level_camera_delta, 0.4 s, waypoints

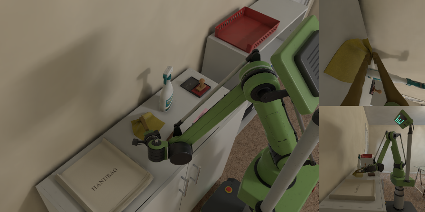R -41 1201 990, -27 31 91, -30 -93 23, 1. Camera 1258, 3 74 67, 100 -4 0

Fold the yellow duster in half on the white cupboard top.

R505497497498496502499
